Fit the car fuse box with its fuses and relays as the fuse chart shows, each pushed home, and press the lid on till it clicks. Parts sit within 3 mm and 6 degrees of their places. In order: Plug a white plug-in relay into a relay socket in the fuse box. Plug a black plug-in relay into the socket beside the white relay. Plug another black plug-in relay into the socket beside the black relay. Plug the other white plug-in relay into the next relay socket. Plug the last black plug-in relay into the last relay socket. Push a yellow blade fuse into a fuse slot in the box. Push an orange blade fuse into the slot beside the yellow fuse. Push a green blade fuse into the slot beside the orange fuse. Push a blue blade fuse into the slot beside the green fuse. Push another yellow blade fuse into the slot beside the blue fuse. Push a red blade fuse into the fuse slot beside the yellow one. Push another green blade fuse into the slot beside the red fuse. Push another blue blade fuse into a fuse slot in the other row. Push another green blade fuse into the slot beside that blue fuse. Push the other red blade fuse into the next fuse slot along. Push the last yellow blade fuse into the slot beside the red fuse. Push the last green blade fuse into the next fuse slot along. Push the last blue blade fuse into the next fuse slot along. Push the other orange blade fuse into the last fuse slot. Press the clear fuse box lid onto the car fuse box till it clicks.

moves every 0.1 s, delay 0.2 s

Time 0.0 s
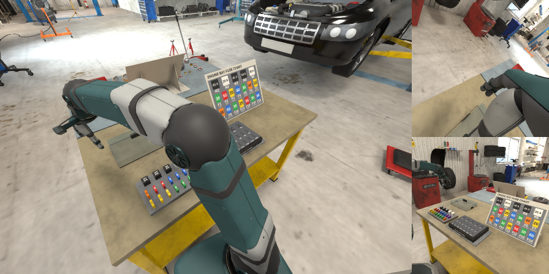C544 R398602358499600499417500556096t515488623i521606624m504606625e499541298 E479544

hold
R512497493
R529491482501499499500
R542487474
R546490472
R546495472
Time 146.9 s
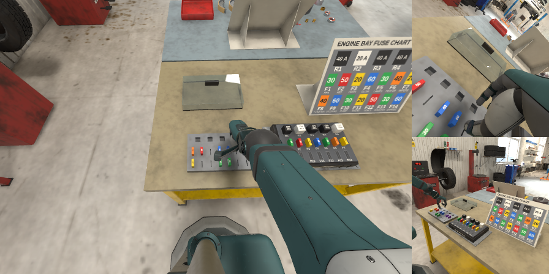C562 R526627317500600500497500600019t515523624i515571625m506543574e533529213 E588562

hold
hold
hold
R499517500
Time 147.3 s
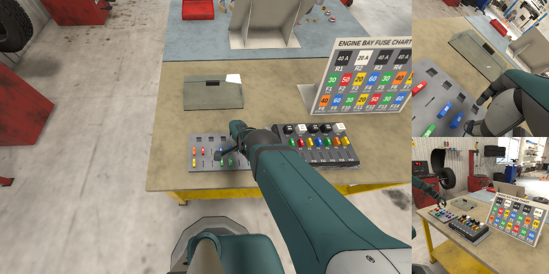C562 R525627317500600500497500600019t515523624i515571625m506543574e533529213 E588562

R498533501500499500500
R498535501
R499526501
R500517499
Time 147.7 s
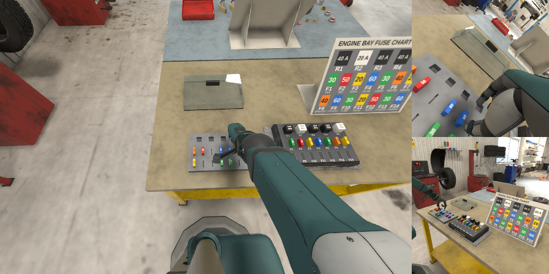C562 R525638317500600500496500600019t515523624i515571625m506543574e532530219 E588562

R500511500
hold
hold
hold
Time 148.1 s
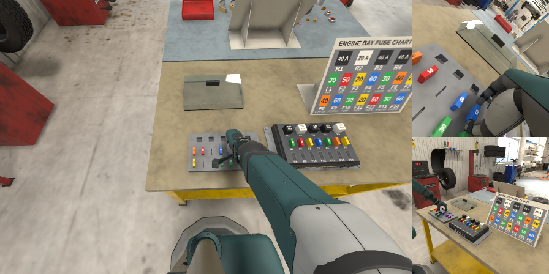C562 R525643317500600500496500600019t515523624i515571625m506543574e532531223 E588562

hold
Rt500505500i500496500
Rt500512500i500490500
hold
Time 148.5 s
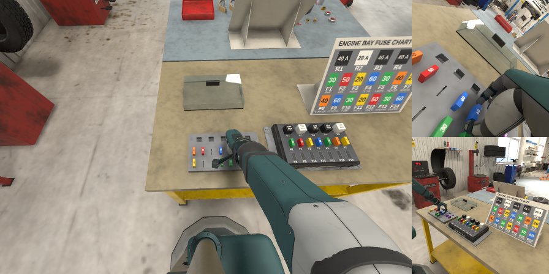C562 R525643317500600500496500600019t515523624i515571625m506543574e532531223 E588562

Rt500501500i500494501
Rt501505498i501497499
Rt501509497i501493497m500500497
Rt501513496i501491496
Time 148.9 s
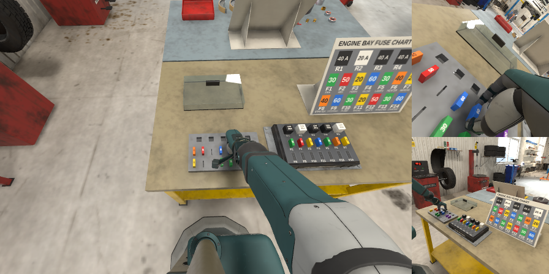C562 R525643317500600500496500600014t515526625i515566626m506543574e532531223 E588562

R500494500i501491497m501500497
R500485499t501513497i502489497m500500497
R501470494m500500497
R502460487m500500497
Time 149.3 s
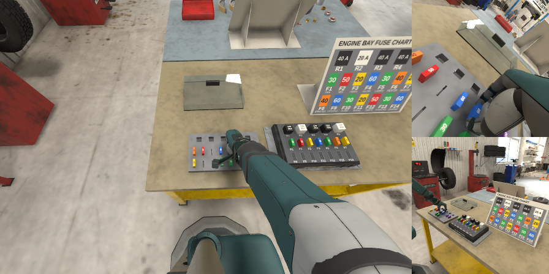C562 R525640317500600500496500600012t515527624i515566625m506543570e532531220 E588562

R503463477
R503475471m500500497
R502488480499500500500
hold
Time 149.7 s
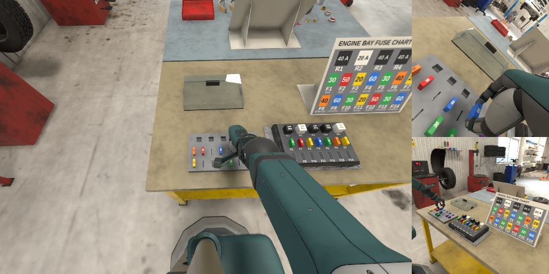C562 R526626308500600500496500600012t515528624i516567625m506543567e533527204 E588562

Rm500501498
R500500500
hold
Rm500501498 B505500500
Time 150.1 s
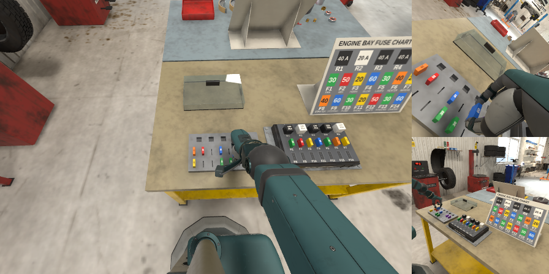C562 R526625306500600500496500600013t515528624i516567625m506544565e533527202 E588562

B513500500
B523500500
B532500500
B541500500
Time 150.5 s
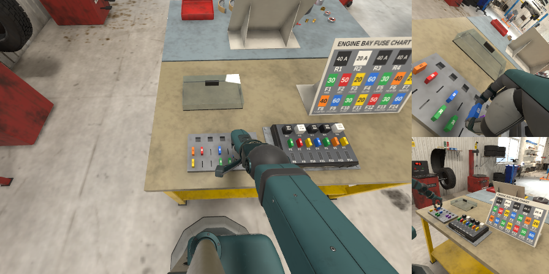C562 R526625306500600499496501600013t515528624i516567625m506545562e533527202 E588562

R501500500 B549500500
B556500499
B561500499
B566500499
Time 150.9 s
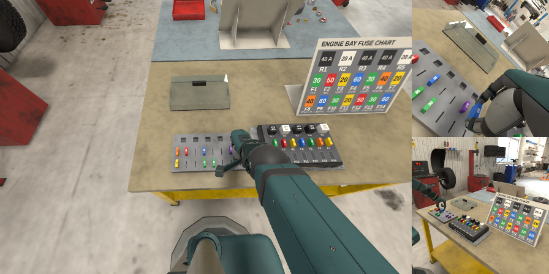C562 R526625306500600499496501600013t515528624i516567625m506545562e536527202 E588562

B569500500
B570500500
B571500500
B570500500
